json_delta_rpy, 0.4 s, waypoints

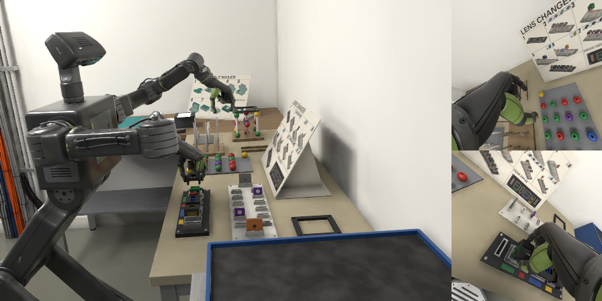R 373 40 89, 0 1 -100, 99 12 0, 24, tips 15 19 124, 15 72 125, 6 44 63, -10 42 56, -22 42 52. L 441 431 238, 0 -1 -100, -91 -41 0, 37, tips 15 -11 124, 15 -82 125, 7 -44 74, -10 -40 66, -22 -39 59. Base. Camera 621 -1191 558, -11 95 -29, 99 9 -6

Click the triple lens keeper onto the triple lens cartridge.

{"right": {"position": {"x": 0.4, "y": -2.1, "z": -5.4}, "rotation": {"roll": -0.2, "pitch": 0.0, "yaw": 0.1}, "grip": 0.09, "thumb": {"thumb_x": 1.9, "thumb_y": 22.6, "thumb_z": -5.1}, "index": {"index_x": 2.9, "index_y": -21.0, "index_z": -5.1}, "middle": {"middle_x": 0.0, "middle_y": 0.0, "middle_z": -0.1}, "ring": {"ring_x": 0.3, "ring_y": -0.2, "ring_z": -0.1}, "little": {"little_x": 0.6, "little_y": -0.4, "little_z": 0.3}}, "left": {"position": {"x": 0.0, "y": 0.1, "z": -0.1}, "thumb": {"thumb_x": 0.0, "thumb_y": -0.1, "thumb_z": 0.0}, "middle": {"middle_x": 0.0, "middle_y": 0.0, "middle_z": 0.1}, "ring": {"ring_x": -0.1, "ring_y": -0.1, "ring_z": -0.5}, "little": {"little_x": 0.5, "little_y": 0.0, "little_z": -0.6}}, "base": {"forward": 0.1, "left": -0.1, "turn_left": 0.0}}
